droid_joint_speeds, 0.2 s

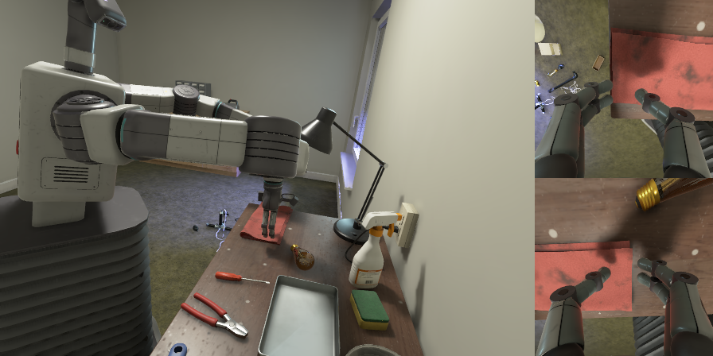R joints 106 47 -115 95 -91 69 3, 550 -223 807, 4 -3 -100, -72 -70 -1, 36, tips 0 -27 145, 12 26 146, -12 26 146. L joints 102 2 -116 44 -69 70 -98, 688 -22 833, 4 -5 -100, -72 -70 0, 30, tips 0 24 145, 12 -23 147, -12 -23 147. Torso joints 205. Camera 49 -885 1297, 54 77 -35, 83 -54 9

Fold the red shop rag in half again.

[-0.07, 0.05, 0.03, -0.13, 0.17, 0.02, -0.22, 0.71, 0.000, 0.000, 0.000, 0.000, 0.000, 0.000, 0.000, 0.000, 0.000, -0.07, -0.15, 0.01, -0.18, 0.01, 0.01, -0.02, 0.76, 0.000, 0.000, 0.000, 0.000, 0.000, 0.000, 0.000, 0.000, 0.000, 0.000]
